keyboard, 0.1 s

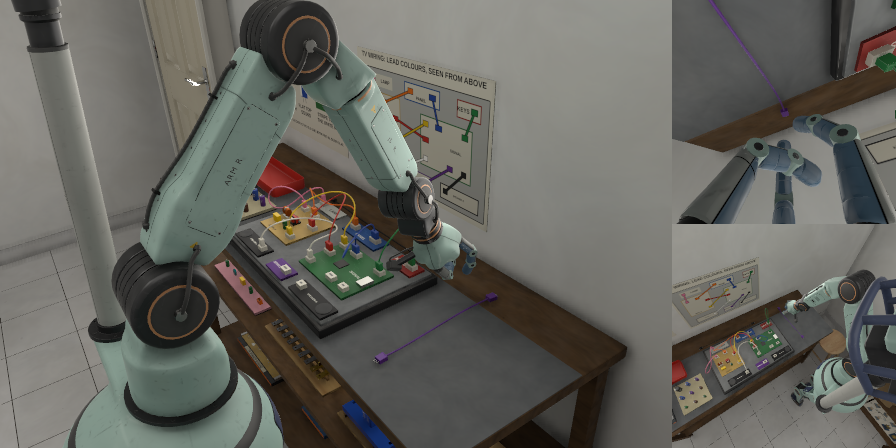R 188 654 930, 41 86 30, 25 -42 87, 31, tips 0 28 102, 18 10 146, -18 10 147. Base. Camera 758, -4 49 87, 100 8 0

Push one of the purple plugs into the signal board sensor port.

> d12 f7 w5 i5 e6 j1
